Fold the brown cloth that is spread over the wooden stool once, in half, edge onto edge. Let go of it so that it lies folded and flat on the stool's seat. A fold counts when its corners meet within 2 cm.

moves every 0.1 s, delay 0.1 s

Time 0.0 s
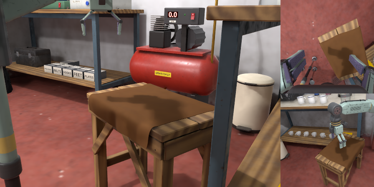C517 R464524515500600500598500518120e464480427

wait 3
R500501500e501497499
Re502495499
Re502494499
Re503494499
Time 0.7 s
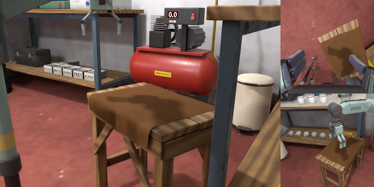C517 R464524515500600500598500518120e464478426

Re503493499
Re503491498
Re503491498
Re503490499
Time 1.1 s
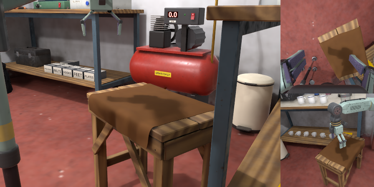C517 R464524515500600500598500518120e466475426

Re503490499
Re503490499
Re503490499
Re503490499
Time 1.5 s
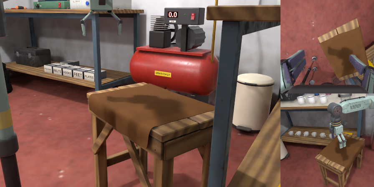C517 R464524515500600500598500518120e467471425

Re503490499
Re503490499
Re503489499
Re503488499
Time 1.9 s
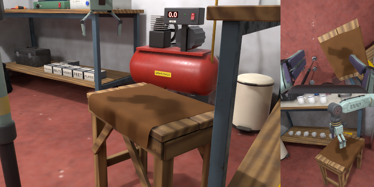C517 R464524515500600500598500518120e468466425

Re503488500
Re502487500
Re502489500
Re502490500
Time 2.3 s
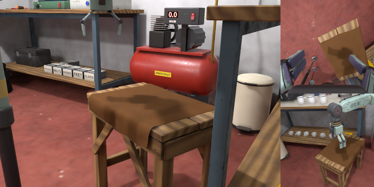C517 R464524515500600500598500518120e469461425

Re502488500
R500499500e501490500
Re501492500
Re501495500
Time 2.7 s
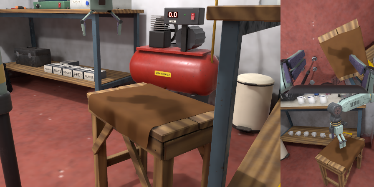C517 R464524515500600500598500518120e470458425

hold
Re500497500
Re500497500
hold
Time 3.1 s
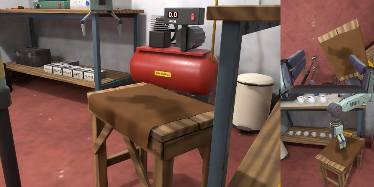C517 R464524515500600500598500518120e470456425

hold
hold
R500507496501498497500
R500517490503496493500
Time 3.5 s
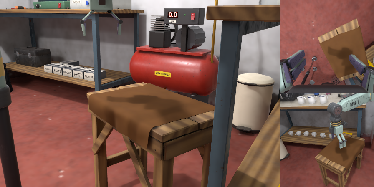C517 R464525515501600500598499519120e470456425

R500533483505493488500
R501544477507490483500
R500553472508488480500e503511469
R500553471509488480500e501513473
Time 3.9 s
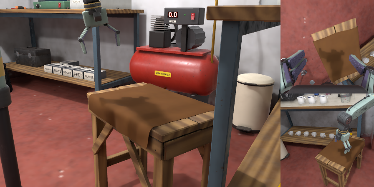C517 R464542506523597511592475531120e471460414

R499555471509487480500
R499554472509487479500
R499553473510488479500
R500551476510489481500
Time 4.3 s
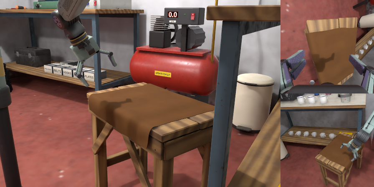C517 R464565494547584529573445540120e471472405

R501548482509492482500
R502543489508495484500
R503536497508497486500
R504531500507499489500
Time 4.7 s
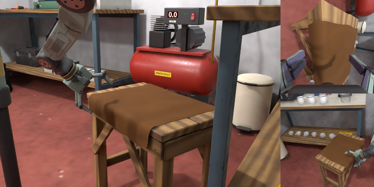C517 R464583489561567543555426538120e467492400

R503522501505500492500
R503515501504500494500
R502507501
hold
